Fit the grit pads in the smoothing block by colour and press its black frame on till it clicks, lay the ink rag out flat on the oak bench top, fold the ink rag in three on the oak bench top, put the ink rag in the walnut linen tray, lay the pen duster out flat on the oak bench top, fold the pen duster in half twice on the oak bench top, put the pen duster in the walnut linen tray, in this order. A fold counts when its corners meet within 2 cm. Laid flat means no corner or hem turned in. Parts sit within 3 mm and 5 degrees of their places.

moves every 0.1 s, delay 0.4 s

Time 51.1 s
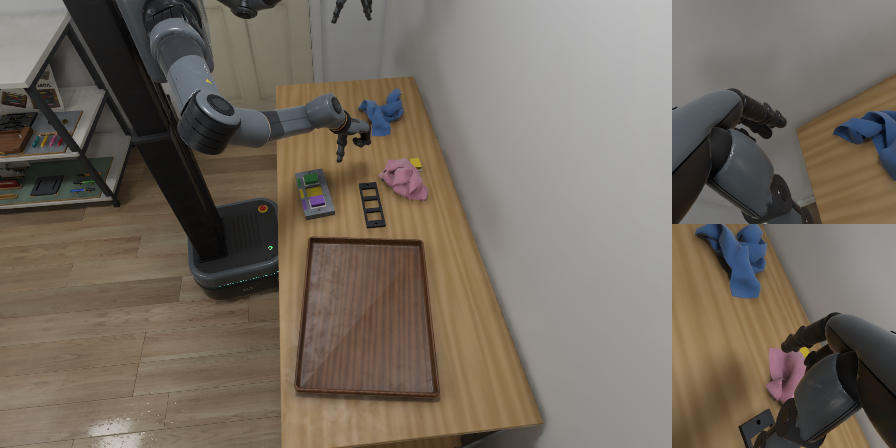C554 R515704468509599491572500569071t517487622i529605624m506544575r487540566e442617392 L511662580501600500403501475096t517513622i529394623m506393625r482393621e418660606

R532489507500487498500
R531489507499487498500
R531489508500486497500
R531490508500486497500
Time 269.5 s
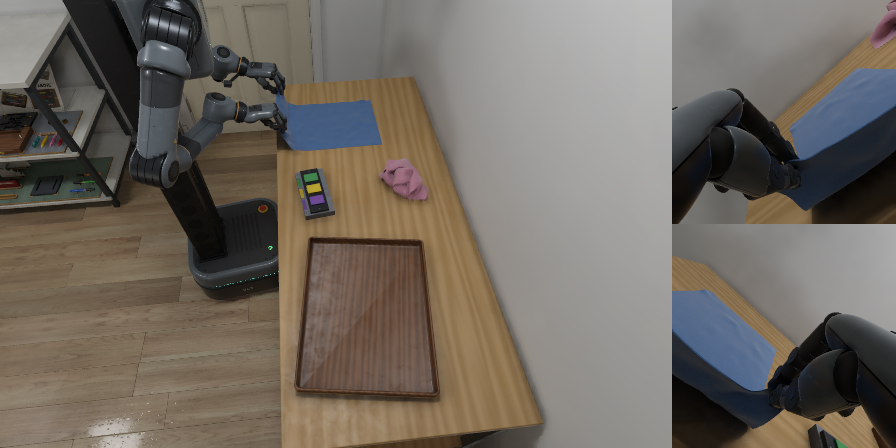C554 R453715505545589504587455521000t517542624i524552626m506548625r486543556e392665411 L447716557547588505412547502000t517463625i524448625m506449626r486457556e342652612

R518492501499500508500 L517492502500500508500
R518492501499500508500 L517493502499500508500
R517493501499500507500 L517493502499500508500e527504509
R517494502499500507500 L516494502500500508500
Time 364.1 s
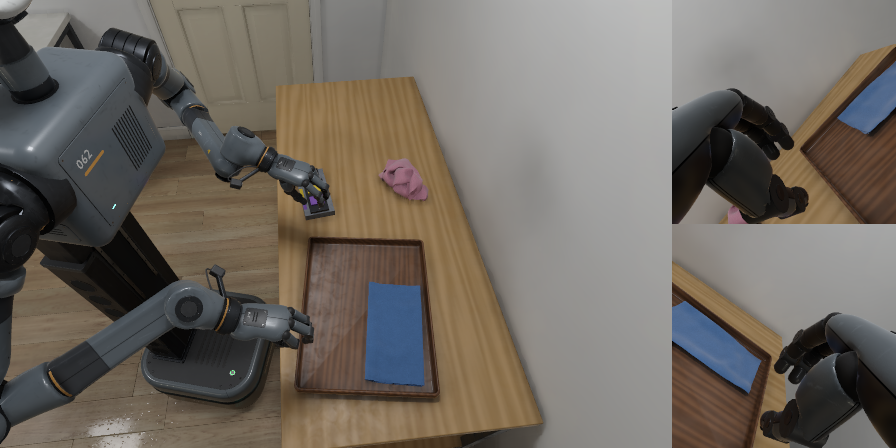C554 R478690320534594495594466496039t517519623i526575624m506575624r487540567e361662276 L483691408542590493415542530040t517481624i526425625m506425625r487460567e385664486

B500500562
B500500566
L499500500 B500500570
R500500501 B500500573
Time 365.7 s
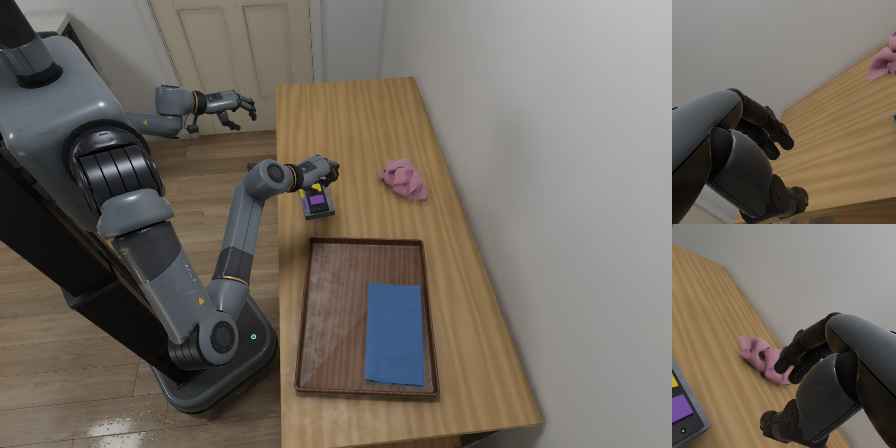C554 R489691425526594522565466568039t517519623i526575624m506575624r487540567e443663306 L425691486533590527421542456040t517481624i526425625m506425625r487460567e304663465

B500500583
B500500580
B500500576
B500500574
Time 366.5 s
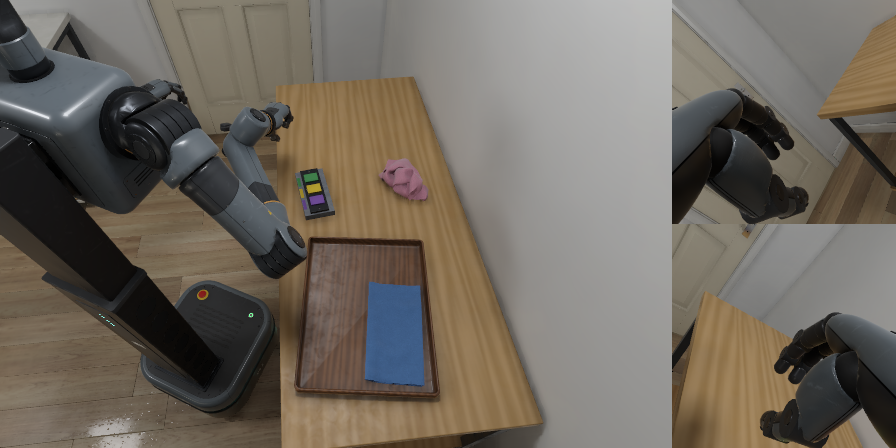C554 R455691477513594532525466591039t517519623i526575624m506575624r487540567e471663351 L370691501516590540452542423040t517481624i526425625m506425625r487460567e273663424

B500500553
R501500499 B500500548
B500500543
B500500537
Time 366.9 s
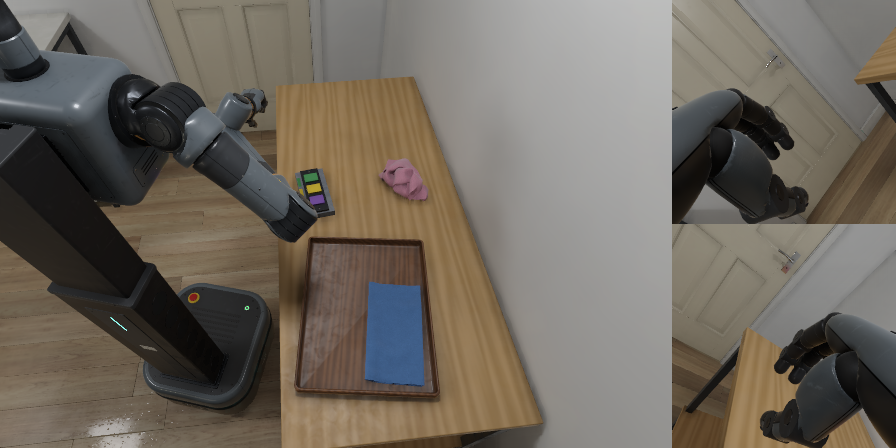C554 R435691492507594534507466594039t517519623i526575624m506575624r487540567e475663373 L347691499508590542468542415040t517481624i526425625m506425625r487460567e267663404

B500500532
B500500526
R501500500 L501500501 B500500520
B500500514
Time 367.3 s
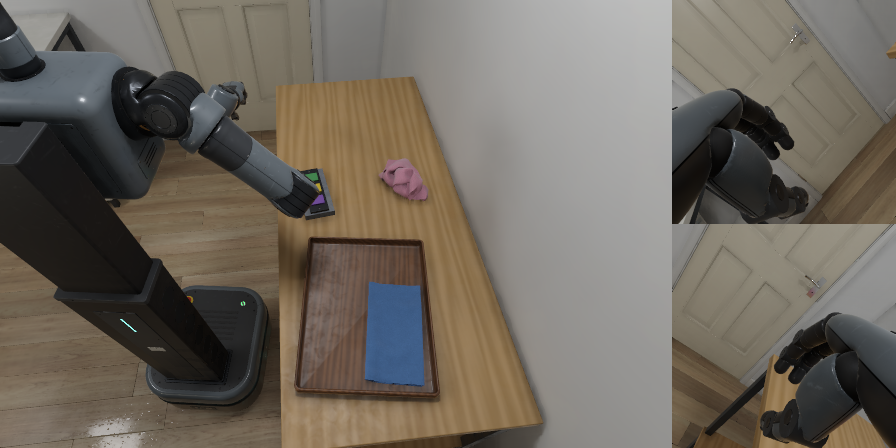C554 R419691500502594534494466594039t517519623i526575624m506575624r487540567e476662388 L331691495502590543480542412040t517481624i526425625m506425625r487460567e265663389

L501500500 B500500508
B501500503
B505500500
B512500500
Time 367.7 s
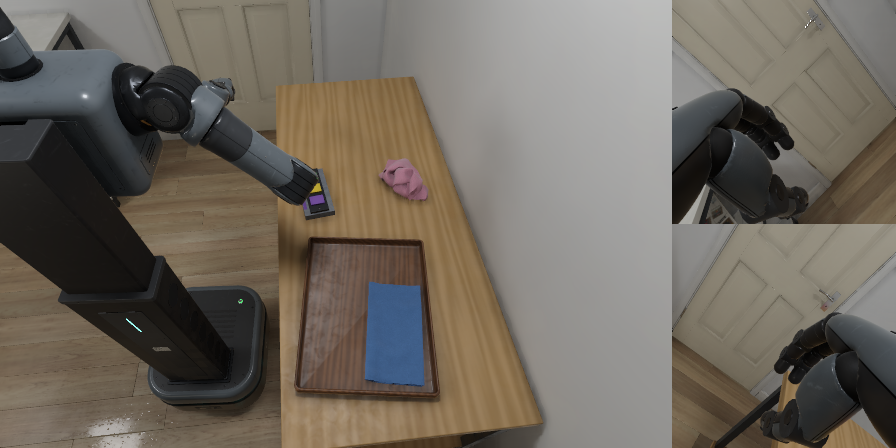C554 R411691503499594534487466593039t517519623i526575624m506575624r487540567e475662397 L323691492499590543486542411040t517481624i526425625m506425625r487460567e265663380

B521500500
B529500500
B536500499
B544500499
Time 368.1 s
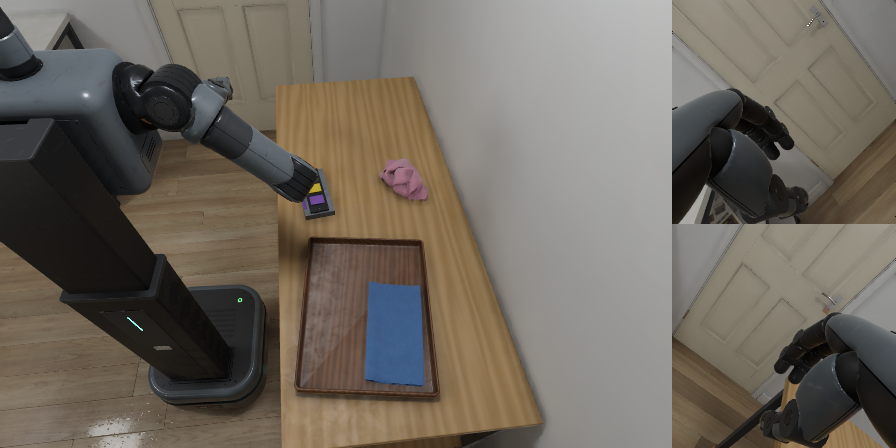C554 R410690504499594535486466593039t517519623i526575624m506575624r487540567e475662400 L322691492498590543487543410040t517481624i526425625m506425625r487460567e265664379

L500500501 B550500500
B555500500
B559500500
B564500500
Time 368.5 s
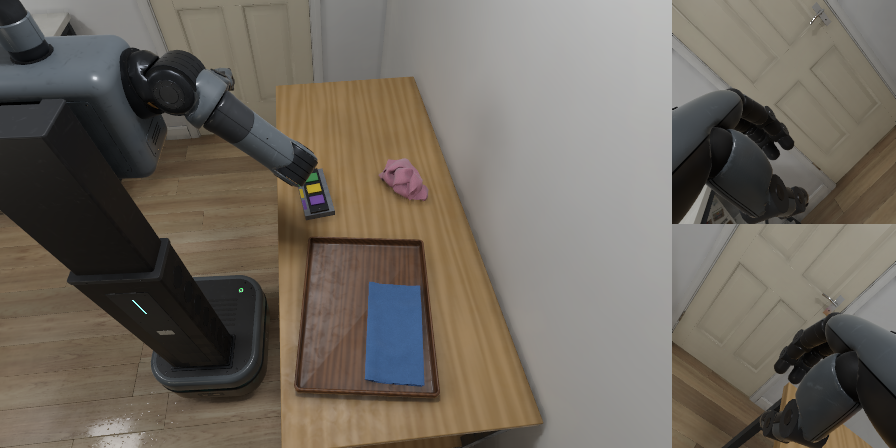C554 R409690518499594534486466593039t517519623i526575624m506575624r487540567e474662411 L321691506498590543487543410040t517481624i526425625m506425625r487460567e264664391

B567500500
B570500500
B571500500
B572500500
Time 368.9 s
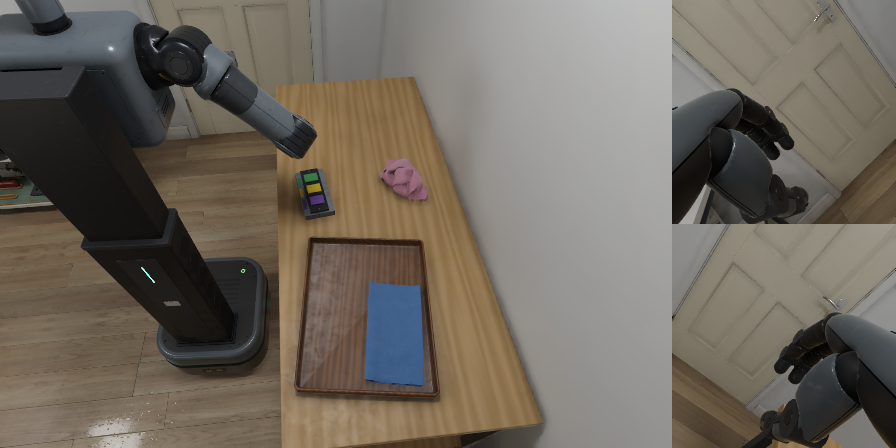C554 R408690543499594534486466593039t517519623i526575624m506575624r487540567e473662435 L320691530498590543487543410040t517481624i526425625m506425625r487460567e263664415

B571500500
B570500500
B568500500
B564500500
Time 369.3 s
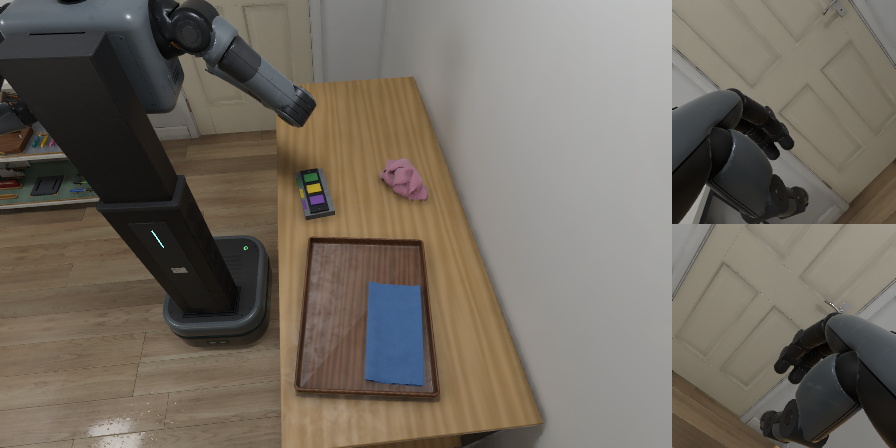C554 R406691573499594534486466593039t517519623i526575624m506575624r487540567e472662464 L319691561498590543487542410040t517481624i526425625m506425625r487460567e261664444

B561500500
B555500500
B549500500
B543500500
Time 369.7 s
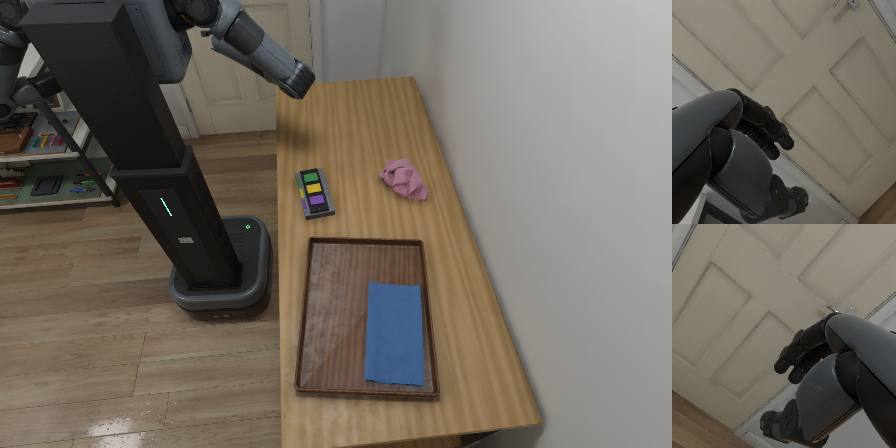C554 R404691603499594534486466593039t517519623i526575624m506575624r487540567e470662494 L317691591498590543487542410040t517481624i526425625m506425625r487460567e260664474

B536500500
B529500500
B521500500
B513500500
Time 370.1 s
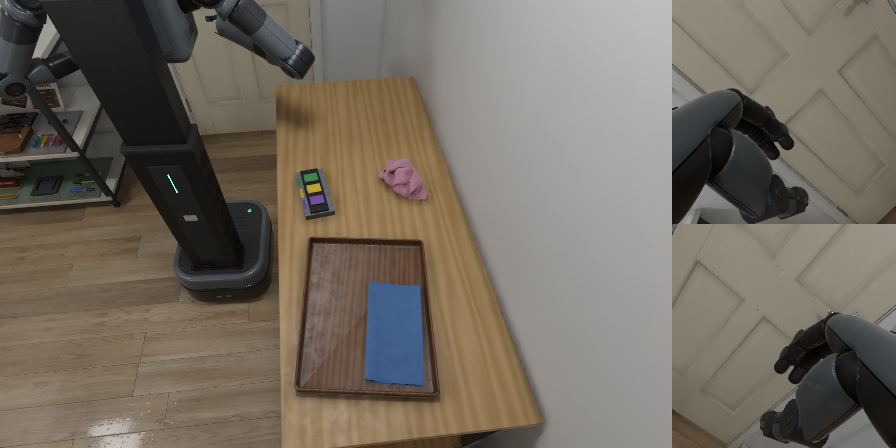C554 R403691626499594534486466593039t517519623i526575624m506575624r487540567e469662519 L316692614498590543487542410040t517481624i526425625m506425625r487460567e259664499

hold
B501500497
B500500490
B500500482
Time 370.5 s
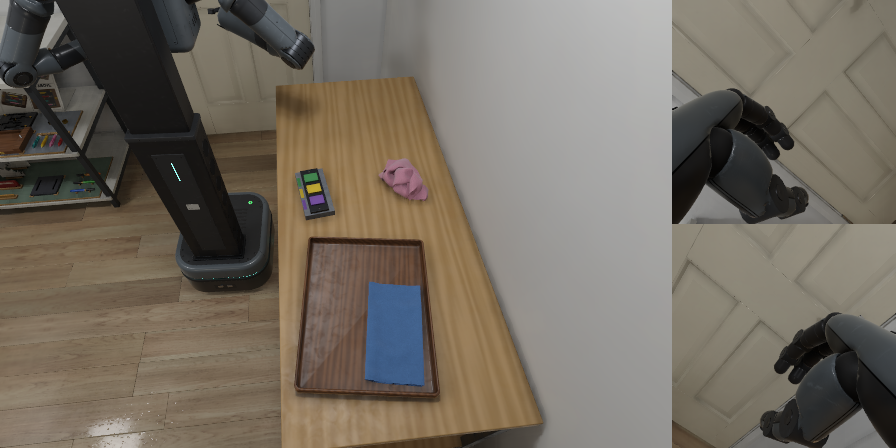C554 R403691638499594534486466593039t517519623i526575624m506575624r487540567e468662532 L315692626498590543487542410040t517481624i526425625m506425625r487460567e258664512

B500500474
R502500501 L501500501 B500500468
B500500461
B500500455
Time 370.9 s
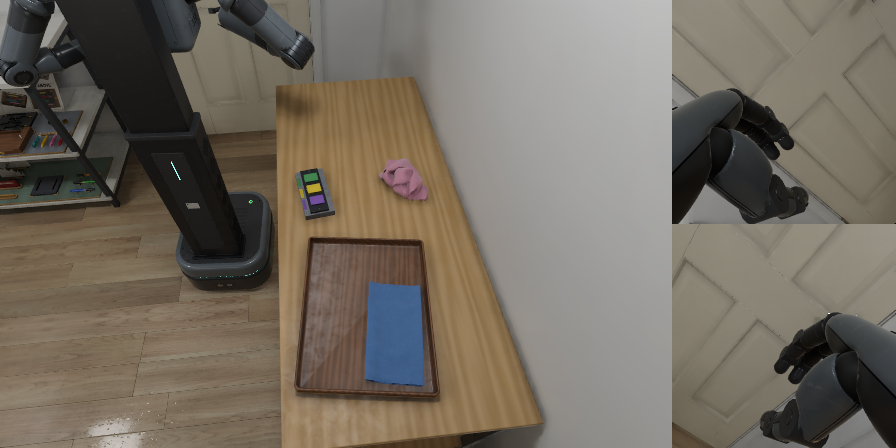C554 R404690637500594534488466593039t517519623i526575624m506575624r487540567e468662532 L317691626499590543486543411040t517481624i526425625m506425625r487460567e258664514

R500500499 L501500500 B500500449
L501500500500501500500 B500500444
B500500440
R500500499 L500500500 B500500435
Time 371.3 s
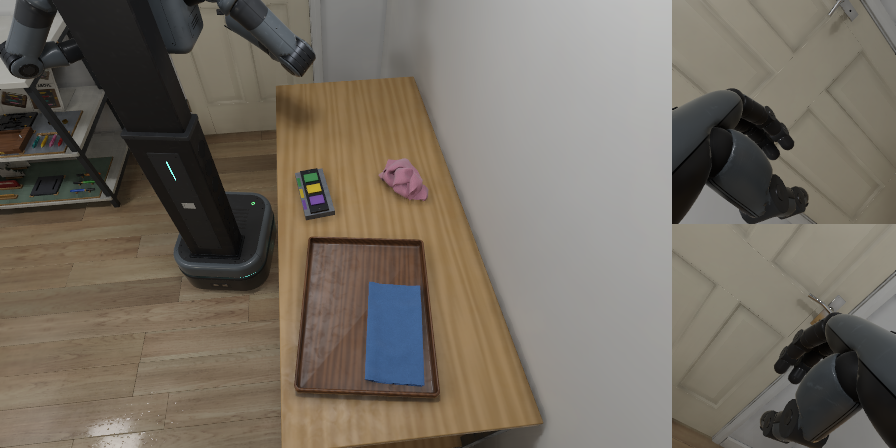C554 R417690633503594534497466594039t517519623i526575624m506575624r487540567e469662522 L328691631503590543477542413040t517481624i526425625m506425625r487460567e258664524

B500500429
B500500424
R501500500 B500500422
B500500420
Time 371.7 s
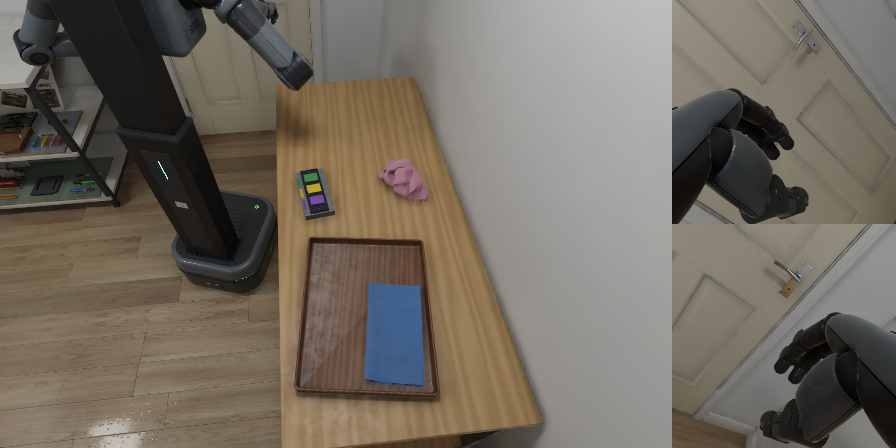C554 R435691621509594533513466593039t517519623i526575624m506575624r487540567e468662505 L348691635511590542461542418040t517481624i526425625m506425625r487460567e260663541

B500500417
B500500415
B500500414
B500500413
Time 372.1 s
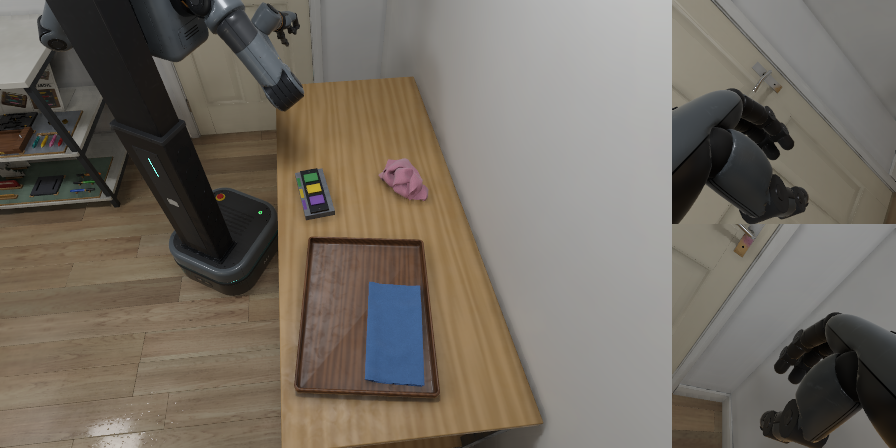C554 R457691602516594530534466588039t517519623i526575624m506575624r487540567e463662481 L375691635520590538444542429040t517481624i526425625m506425625r487460567e267664563

L501500500 B500500415
B500500415
B500500416
B500500418
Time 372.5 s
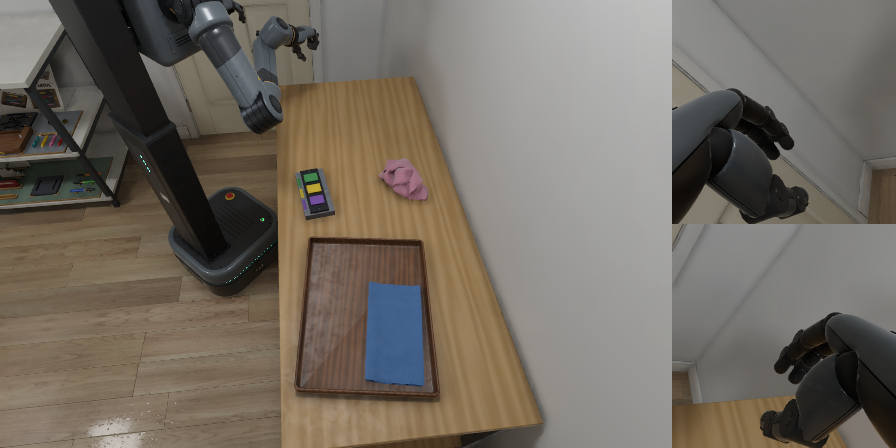C554 R475690575523594525555466576039t517519623i526575624m506575624r487540567e450662457 L404691628529590532428542445040t517481624i526425625m506425625r487460567e282664585

B500500422
B500500425
L499499500 B500500429
B500500434
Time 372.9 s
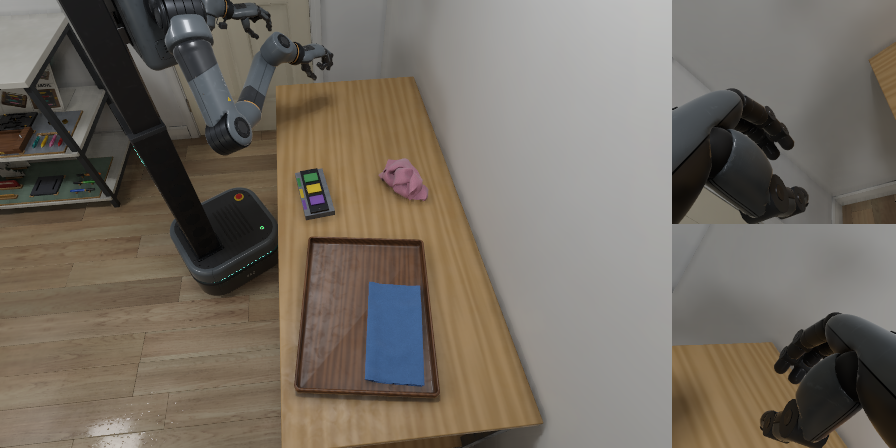C554 R486691545529594519572466560039t517519623i526575624m506575624r487540567e432662437 L430691614536590523416542465040t517481624i526425625m506425625r487460567e301664603

B500500439
B500500444
B500500449
R500500501 B500500456
